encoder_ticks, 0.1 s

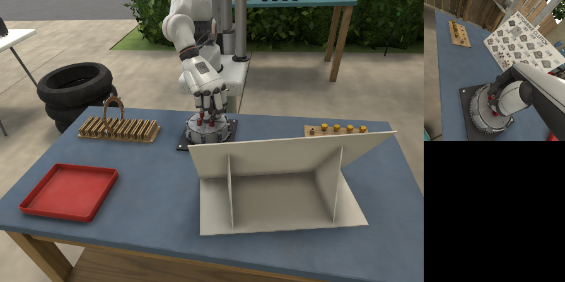R joints -2 -3 131 39 39 -90, 505 127 88, -1 1 -100, 71 71 0, 8, tips 21 51 176, 34 80 178, 9 81 177, -14 59 81, -31 59 74. Torso joints 475. Base. Camera 1304 316 636, -75 -19 -64, -19 98 -7
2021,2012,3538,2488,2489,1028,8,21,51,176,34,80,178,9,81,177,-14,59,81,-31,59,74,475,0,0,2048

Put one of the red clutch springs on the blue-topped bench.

2019,2005,3536,2475,2495,1042,0,22,59,174,33,75,177,9,78,176,-14,59,80,-30,59,73,475,0,0,2048
